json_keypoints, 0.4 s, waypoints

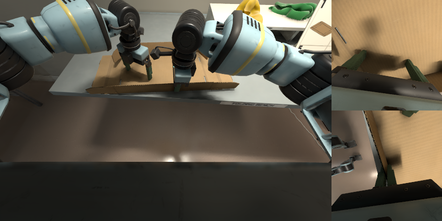R 522 -43 29, 5 6 -100, 100 1 5, 5. L 621 122 15, 1 0 -100, -50 -86 0, 110. Base. Head 0 60. Camera 211 0 387, 50 0 -87, 0 -100 0
{"right": {"points": [515.1, -49.6, 148.7, 508.9, -42.9, 28.3, 534.3, -42.6, 29.7]}, "left": {"points": [620.7, 122.4, 135.0, 588.9, 66.0, 15.0, 653.9, 178.1, 15.0]}, "base": [0.0, 0.0, 0.000], "head": [0.002, 1.052]}

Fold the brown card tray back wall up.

{"right": {"points": [537.4, -50.3, 146.0, 511.2, -43.8, 28.4, 536.4, -43.5, 25.5]}, "left": {"points": [621.0, 123.8, 126.9, 588.4, 67.6, 6.8, 653.9, 179.9, 6.9]}}
